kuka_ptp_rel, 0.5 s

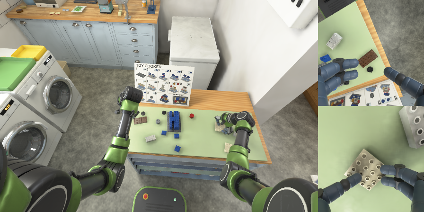R joints 24 16 68 38 -66 109, 573 -376 30, 0 0 -100, -80 -59 0, 32, tips 0 -25 129, 12 24 131, -12 24 131. L joints -7 9 103 -36 -94 -120, 543 226 185, 0 0 -100, 49 87 0, 44, tips 0 31 129, 12 -30 130, -12 -30 131. Torso joints 818. Base. Camera 106 6 932, 56 5 -83, 9 -100 0

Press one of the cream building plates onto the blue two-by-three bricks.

R: PTP_REL {A1 -6.07, A2 -2.72, A3 10.58, A4 -3.15, A5 -3.70, A6 9.00}
R: GRIP(16.9)
L: GRIP(44.0)
